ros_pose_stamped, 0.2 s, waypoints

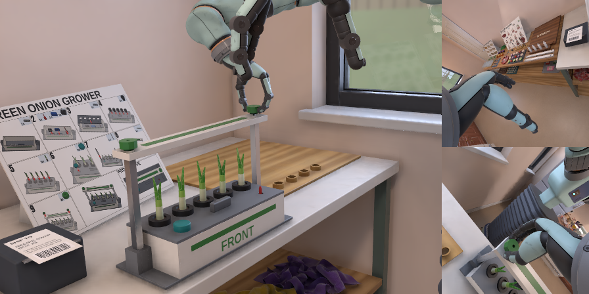R 324 -494 237, 0 -1 -100, -73 69 0, 22, tips 12 22 104, 20 55 105, 5 57 105. L 457 115 382, 0 0 -100, -100 0 0, 81, tips 13 10 103, 18 -89 104, 3 -90 105. Base. Camera 613 518 421, -20 -95 -25, -97 22 -5
right_pose: {position: {x: 0.3245, y: -0.4945, z: 0.2373}, orientation: {x: 0.396, y: -0.918, z: 0.002, w: 0.003}}
right_gripper: {position: 0.0218}
right_thumb: {thumb_x: 0.0121, thumb_y: 0.0216, thumb_z: 0.1042}
right_index: {index_x: 0.0200, index_y: 0.0554, index_z: 0.1051}
right_middle: {middle_x: 0.0051, middle_y: 0.0566, middle_z: 0.1046}
left_pose: {position: {x: 0.4571, y: 0.1149, z: 0.3824}, orientation: {x: 0.707, y: -0.707, z: -0.001, w: 0.001}}
left_gripper: {position: 0.0806}
left_thumb: {thumb_x: 0.0127, thumb_y: 0.0103, thumb_z: 0.1033}
left_index: {index_x: 0.0178, index_y: -0.0890, index_z: 0.1043}
left_middle: {middle_x: 0.0035, middle_y: -0.0895, middle_z: 0.1052}
base: {forward: 0.0000, left: 0.0000, turn_left: 0.000}

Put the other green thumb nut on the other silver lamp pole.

right_pose: {position: {x: 0.3248, y: -0.4948, z: 0.2367}, orientation: {x: 0.178, y: -0.984, z: 0.002, w: -0.002}}
right_gripper: {position: 0.0074}
right_thumb: {thumb_x: 0.0137, thumb_y: 0.0338, thumb_z: 0.1013}
right_index: {index_x: 0.0191, index_y: 0.0500, index_z: 0.1037}
right_middle: {middle_x: 0.0052, middle_y: 0.0500, middle_z: 0.1028}
left_pose: {position: {x: 0.4574, y: 0.1147, z: 0.3823}, orientation: {x: 0.707, y: -0.707, z: -0.001, w: 0.000}}
base: {forward: -0.0001, left: -0.0001, turn_left: 0.000}
